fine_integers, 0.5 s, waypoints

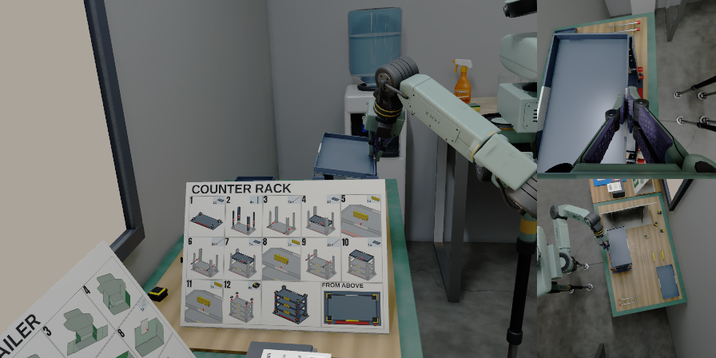R 538 43 257, 18 -53 -83, -98 -3 -19, 3. Base. Camera 552 1264 627, 20 -92 -33, -98 -19 -7
53849,4308,25743,19444,-19898,7712,292,0,0,0

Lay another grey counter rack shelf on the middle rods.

53319,3872,24921,19453,-19932,7785,49,-13,1,0
